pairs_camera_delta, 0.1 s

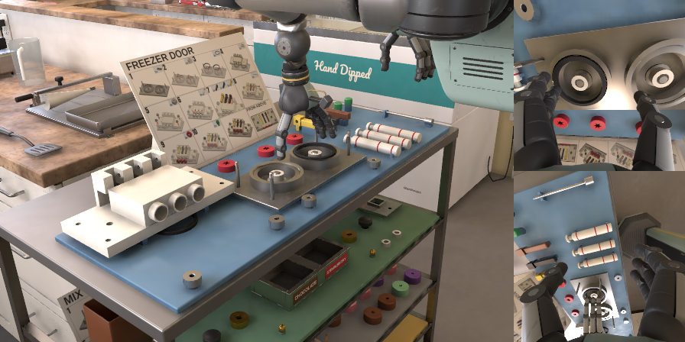R 363 -252 1388, 4 91 41, 63 30 -72, 100, tips 0 -59 145, 23 58 146, 0 58 146, -23 57 147. L 104 -67 1299, 13 87 47, -77 38 -51, 114, tips 0 65 148, 23 -78 145, 0 -67 148, -23 -77 145. Base. Camera 566, -4 -91 -42

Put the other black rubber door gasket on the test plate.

R: position x=+0 y=+0 z=+0 grip=+1 thumb thumb_x=+0 thumb_y=+0 thumb_z=+0 index index_x=+0 index_y=+0 index_z=+0 middle middle_x=+0 middle_y=+1 middle_z=+0 ring ring_x=+0 ring_y=+0 ring_z=+0 | L: grip=+12 thumb thumb_x=+0 thumb_y=+11 thumb_z=-3 index index_x=+0 index_y=+3 index_z=+1 middle middle_x=+0 middle_y=-6 middle_z=-1 ring ring_x=+0 ring_y=+3 ring_z=+1
